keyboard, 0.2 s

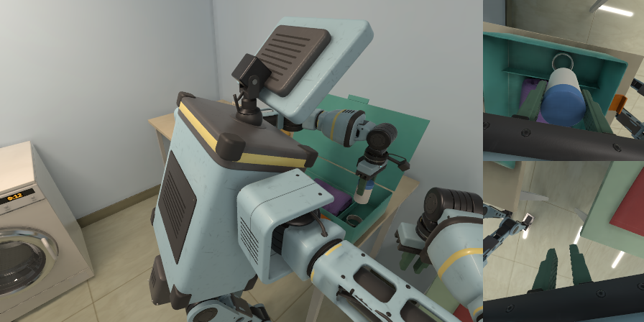R 406 547 349, 0 100 4, 95 1 -31, 20. L 430 556 659, 1 100 0, -80 0 -60, 50. Base. Camera 1547, -1 55 84, 100 2 0

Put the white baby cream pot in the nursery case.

L> f1 x6
